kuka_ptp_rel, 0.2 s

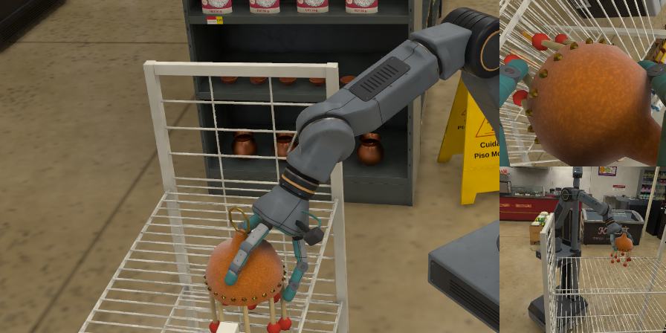R joints -90 26 82 -11 39 24, 63 671 116, 1 61 -79, 54 66 52, 120, tips 0 -70 148, 58 33 147, -59 33 147. Torso joints 530. Camera -867 1144 909, 77 -41 -50, -51 -85 -9

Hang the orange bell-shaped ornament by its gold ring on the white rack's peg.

PTP_REL {A1 0.03, A2 -0.37, A3 -1.73, A4 -0.58, A5 2.46, A6 -0.80}
GRIP(105.0)
